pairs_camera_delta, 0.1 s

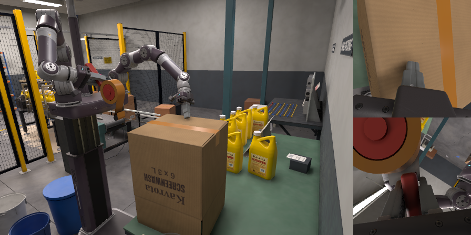R -357 -175 987, 69 5 72, -62 55 55, 26. L 54 -8 1069, 8 92 -38, -68 -23 -70, 0. Base. Camera 806, -3 -96 -29

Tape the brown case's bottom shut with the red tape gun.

R: position x=+0 y=-11 z=-4 rotation rx=-0.2 ry=+0.2 rz=-0.4 grip=-26 | L: position x=-3 y=-5 z=+4 rotation rx=+0.7 ry=-0.1 rz=+0.2 grip=+40 | base forward=+0 left=+0 turn_left=+0.0
